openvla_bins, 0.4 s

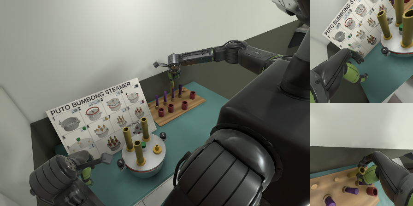R 112 -134 1031, 6 78 62, 13 -63 77, 19, tips 15 29 124, 24 62 125, 6 64 125, -10 41 59, -21 40 53. L -217 239 521, 5 78 62, 35 57 -75, 41, tips 15 -19 124, 23 -75 125, 6 -75 125, -10 -40 66, -22 -39 60. Base. Camera 1470, -6 -78 -62

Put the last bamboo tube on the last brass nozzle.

128 122 123 128 128 128 11 128 128 128 128 128 128 128 128 128 128 129 126 128 129 127 128 128 128 128 128 128 108 128 128 128 128 128 128 128 128 128 128 128 128 128 128 128 128 128 128
